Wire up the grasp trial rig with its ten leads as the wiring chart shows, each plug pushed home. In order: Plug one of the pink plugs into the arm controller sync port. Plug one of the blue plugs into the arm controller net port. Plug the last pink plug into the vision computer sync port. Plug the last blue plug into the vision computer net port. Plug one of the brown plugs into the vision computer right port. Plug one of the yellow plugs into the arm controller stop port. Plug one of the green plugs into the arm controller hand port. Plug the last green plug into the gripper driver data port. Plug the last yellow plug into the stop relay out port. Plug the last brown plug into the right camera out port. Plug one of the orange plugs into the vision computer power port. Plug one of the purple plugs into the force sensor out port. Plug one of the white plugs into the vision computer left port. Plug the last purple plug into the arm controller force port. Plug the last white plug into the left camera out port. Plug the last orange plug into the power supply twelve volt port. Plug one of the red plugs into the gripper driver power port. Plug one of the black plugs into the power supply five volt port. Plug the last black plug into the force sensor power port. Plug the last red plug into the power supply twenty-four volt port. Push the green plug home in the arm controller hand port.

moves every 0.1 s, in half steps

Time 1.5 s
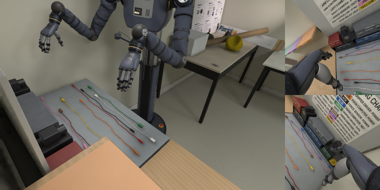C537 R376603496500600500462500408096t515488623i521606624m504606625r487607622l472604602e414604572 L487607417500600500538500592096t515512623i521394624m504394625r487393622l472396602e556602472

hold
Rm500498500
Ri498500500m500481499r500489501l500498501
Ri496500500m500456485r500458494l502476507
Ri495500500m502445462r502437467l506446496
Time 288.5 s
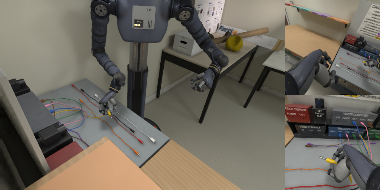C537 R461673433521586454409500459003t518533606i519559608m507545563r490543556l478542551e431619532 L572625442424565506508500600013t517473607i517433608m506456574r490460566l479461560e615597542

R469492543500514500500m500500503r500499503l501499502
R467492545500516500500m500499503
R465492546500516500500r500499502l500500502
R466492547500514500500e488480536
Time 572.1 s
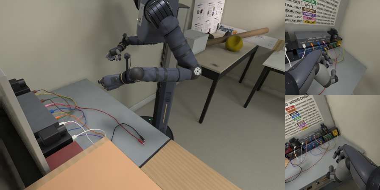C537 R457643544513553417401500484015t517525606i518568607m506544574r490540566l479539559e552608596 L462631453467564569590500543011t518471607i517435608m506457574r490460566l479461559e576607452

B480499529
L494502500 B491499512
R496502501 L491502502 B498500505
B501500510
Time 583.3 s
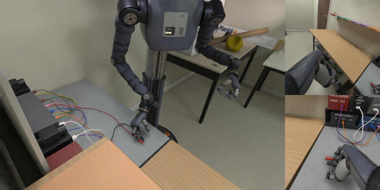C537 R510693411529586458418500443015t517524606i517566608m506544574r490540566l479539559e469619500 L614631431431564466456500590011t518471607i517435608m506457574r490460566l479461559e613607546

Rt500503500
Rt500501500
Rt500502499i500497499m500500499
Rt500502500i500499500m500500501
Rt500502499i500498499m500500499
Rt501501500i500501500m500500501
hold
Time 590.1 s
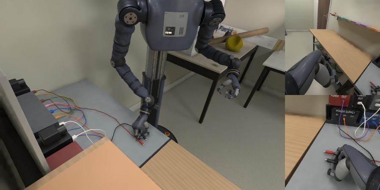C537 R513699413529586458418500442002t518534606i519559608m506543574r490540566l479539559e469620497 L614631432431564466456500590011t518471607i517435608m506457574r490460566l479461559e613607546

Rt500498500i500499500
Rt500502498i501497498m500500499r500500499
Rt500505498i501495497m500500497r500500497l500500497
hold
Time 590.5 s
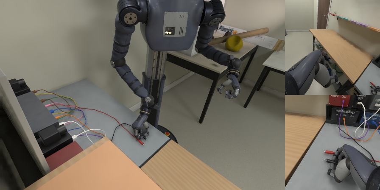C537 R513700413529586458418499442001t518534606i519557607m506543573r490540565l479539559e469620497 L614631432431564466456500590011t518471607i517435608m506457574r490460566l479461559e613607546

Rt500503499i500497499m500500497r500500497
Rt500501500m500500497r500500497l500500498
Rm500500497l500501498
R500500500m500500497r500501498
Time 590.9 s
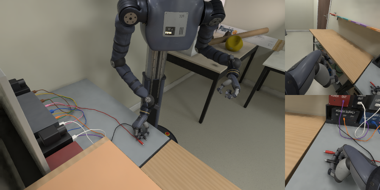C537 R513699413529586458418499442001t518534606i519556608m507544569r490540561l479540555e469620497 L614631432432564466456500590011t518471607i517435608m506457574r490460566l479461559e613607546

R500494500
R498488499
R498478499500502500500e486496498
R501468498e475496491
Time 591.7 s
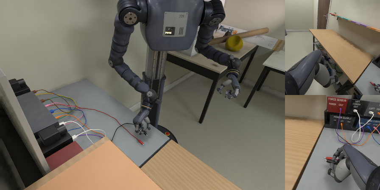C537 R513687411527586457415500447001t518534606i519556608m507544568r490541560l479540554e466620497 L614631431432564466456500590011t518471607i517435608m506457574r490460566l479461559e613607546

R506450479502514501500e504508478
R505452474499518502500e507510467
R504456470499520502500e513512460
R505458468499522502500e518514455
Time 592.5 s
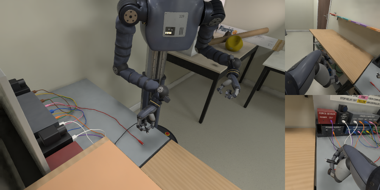C537 R514669399509587451403497477001t518534606i519556608m507544567r490541560l479540554e475625483 L614631431432564466456500590011t518471607i517435608m506457574r490460566l479461559e613607546

R492472467499524504500
R489476466501524504500
R486478467501526504500
R486480467501526504500
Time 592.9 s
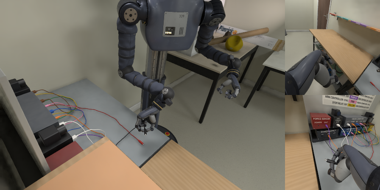C537 R511663391497587451400494496001t518534606i519556608m507544567r490541560l479540554e484626475 L614631431432564466456500590011t518471607i517435608m506457574r490460566l479461559e613607546

R484482469503526503500
R480484468503526505500
R478486467503524505500
R476488466503524505500
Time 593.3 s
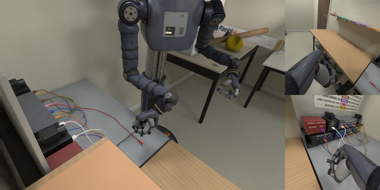C537 R506660384485588454401491515001t518534606i519556608m507544567r490541560l479540554e491626467 L614631432432564466456500590011t518471607i517435608m506457574r490460566l479461559e613607546

R474490468503524505500e510494447
R472492467503526503500
R470494467503526503500e503490445
R470496467503524503500
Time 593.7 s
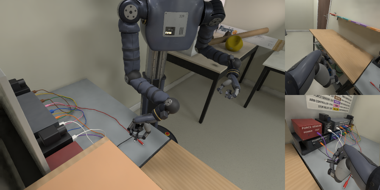C537 R500658377474588460406488533001t518534606i519556608m507544567r490541560l479540554e494624455 L614631431432564466456500590011t518471607i517435608m506457574r490460566l479461559e613607546

R463496467503524505500e518488457
R459500468503524503500
R459502468503524503500e519484460
R459502468503524503500
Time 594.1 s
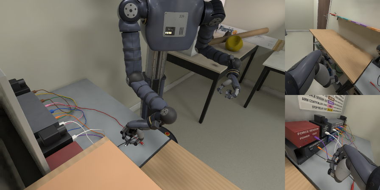C537 R491658370465588468415484549001t518534606i519556608m507544567r490541560l479540554e497621446 L614631432432564466456500590011t518471607i517435608m506457574r490460566l479461559e613607546

R460502470504522501500t500502498
R456502471503518503500
R455504473501516502500
R456506471499514502500
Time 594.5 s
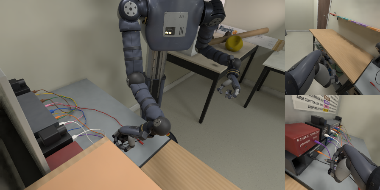C537 R482659364459588476423481561001t518534606i519556608m507544567r490541560l479540554e498617436 L614632431432564466456500590011t518471607i517435608m506457574r490460566l479461559e613607546

R456506471497512503500
R456504471497510503500
R457504469497508503500
R459506468498506501500
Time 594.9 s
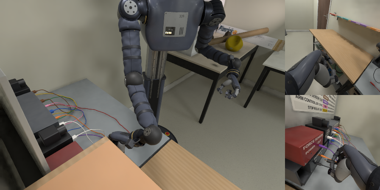C537 R472660358455586477429481568001t518534606i519557608m507544567r490541560l479540554e495612428 L614631431432564466456500590011t518471607i517435608m506457574r490460566l479461559e613607546

R465504470
R470502473498500501500
R479500480
R485500486500500500500
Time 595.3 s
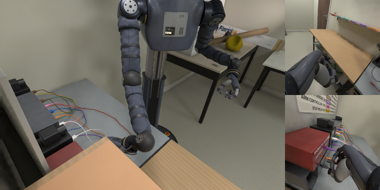C537 R465661352454586477430481569001t518534606i519557608m507544567r490541560l479540554e493608422 L614631431432564466456500590011t518471607i517435608m506457574r490460566l479461559e613607546

hold
R499500498
hold
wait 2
R498498499
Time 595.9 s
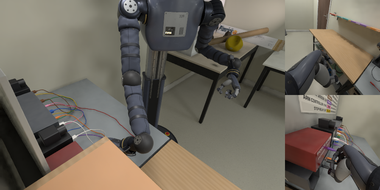C537 R464661351454586477430481569001t518534606i519557608m507544567r490541560l479540554e493607421 L614631431431564466456500590011t518471607i517435608m506457574r490460566l479461559e613607546

hold
R497498497501502498500
R497496495501504498500
R495496495501504498500
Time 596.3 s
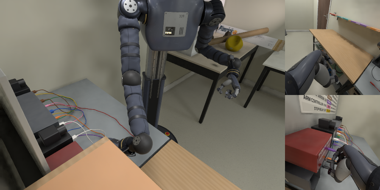C537 R464660350455586478431481570001t518534606i519557608m507544567r490541560l479540554e493606419 L614631431432564466456500590011t518471607i517435608m506457574r490460566l479461559e613607546

R495498496502502499500
R497498497502502499500
R499496498
hold
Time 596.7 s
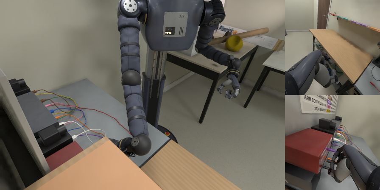C537 R463660349455587480432481571001t518534606i519557608m507544567r490541560l479540554e493605418 L614631431432564466456500590011t518471607i517435608m506457574r490460566l479461559e613607546

hold
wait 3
R498502499t500501500m500500501
R499502498
R497500497
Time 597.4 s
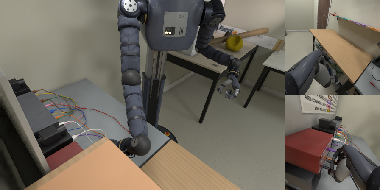C537 R463660349455587480432481571001t518534606i519556608m507543568r490541560l479540554e493605417 L614631431432564466456500590011t518471607i517435608m506457574r490460566l479461559e613607546

R497500497
hold
R499500498
R497498495
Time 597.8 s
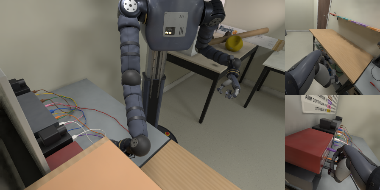C537 R462660349455587480432481571001t518534606i519556608m507543568r490541560l479540554e493604417 L614631432431564466456500590011t518471607i517435608m506457574r490460566l479461559e613607546

hold
R497500497
R495502496
R495500496t500502499m500500499
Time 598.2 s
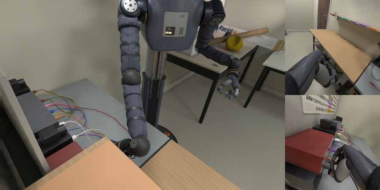C537 R462660348455587480432481571001t517534606i519556608m507543568r490541560l479540554e492603416 L614631432431564466456500590011t518471607i517435608m506457574r490460566l479461559e613607546

R495500496t501503498i501496498r500501499l500500499
R497500497m500501498
Rm500501498r500501498l500501498
Rt501504499i501495498m500500497r499501498
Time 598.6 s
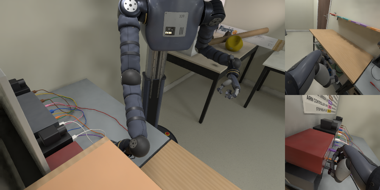C537 R462660348455587480432481571001t517535606i519556608m507544566r490542559l478541553e492603415 L614631432431564466456500590011t518471607i517435608m506457574r490460566l479461559e613607546

Rm500500497r499501498l500501498
Rr500501498
Rt501507497i501492496r500500499
R496500499t502512494i502488493
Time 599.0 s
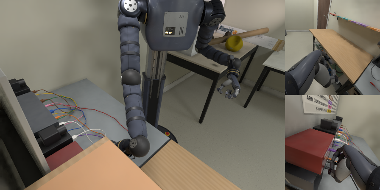C537 R462660348455587480432481571001t517534606i519556608m507544563r490543557l478542551e492603415 L614631432431564466456500590011t518471607i517435608m506457574r490460566l479461559e613607546

Rt502514493i503487492
R497500497t502515493i503486491m500501500
Rr500501499
Rm500501499
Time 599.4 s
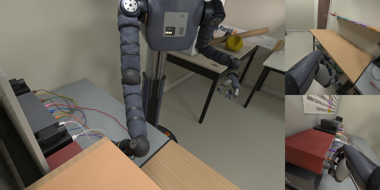C537 R462660347455587480432481570001t517535606i519556608m507545563r490543556l478542551e492603415 L614631432431564466456500590011t518471607i517435608m506457574r490460566l479461559e613607546

hold
hold
R494500498
hold
hold
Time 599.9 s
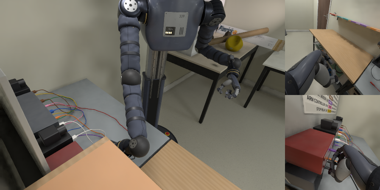C537 R461660347455587480432481570001t517535606i519556608m507545562r490543556l478542551e492603415 L614632432431564466456500590011t518471607i517435608m506457574r490460566l479461559e613607546

hold
R494498498
hold
R495500496
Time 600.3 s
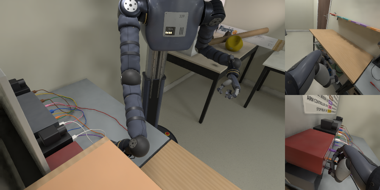C537 R461660347455587480432481570001t517535606i519556609m507545562r490543556l478542551e492603415 L614632432431564466456500590011t518471607i517435608m506457574r490460566l479461559e613607546

hold
hold
hold
R493500496
hold
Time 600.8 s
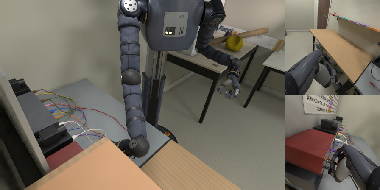C537 R461660347455587480432481570001t517535606i519556609m507545562r490543556l478542551e492603415 L614631432431564466456500590011t518471607i517435608m506457574r490460566l479461559e613607546

R493498494
R491500494
hold
R491498494
